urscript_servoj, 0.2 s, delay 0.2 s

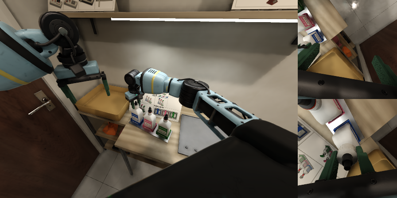R joints 91 16 -84 58 81 -88 22, 588 -132 175, 0 0 -100, -34 94 0, 36. L joints 108 16 -72 84 -84 111 -110, 467 61 404, 0 0 -100, 0 100 0, 110. Torso joints 505. Base. Camera 109 -32 640, 71 -28 -65, -37 -93 0
servoj([1.5946, 0.2791, -1.4640, 1.0146, 1.4077, -1.5389, 0.3868]) # right
rq_move(171) # right
servoj([1.8902, 0.2873, -1.2554, 1.4614, -1.4744, 1.9315, -1.9281]) # left
rq_move(0) # left
set_torso([0.505])
set_base([0.000, 0.000, 0.0000])

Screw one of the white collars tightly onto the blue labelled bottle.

servoj([1.5764, 0.2785, -1.4284, 1.0177, 1.3759, -1.5546, 1.2699]) # right
rq_move(252) # right
